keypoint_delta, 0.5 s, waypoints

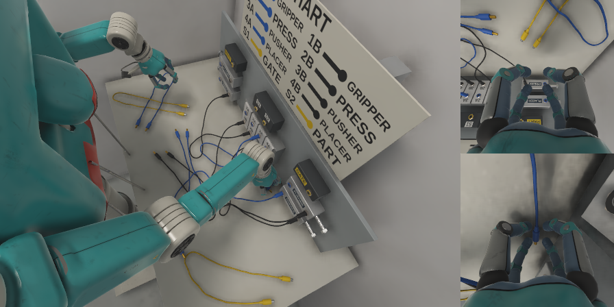R 187 746 287, 32 95 2, 94 -31 -16, 28, tips 0 -20 123, 21 0 123, 0 21 123, -21 0 123. L -159 603 598, 40 90 17, -87 31 39, 31, tips 0 22 123, 22 0 123, 0 -22 123, -22 0 123. Base. Camera 764, 8 88 47, 100 -9 0

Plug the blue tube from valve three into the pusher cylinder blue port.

R498501502496502500505500499t500497501i500500500m500501500r500500500 L500499500495502502503499498t500501500i500500500m500500500r500500500 B500500500
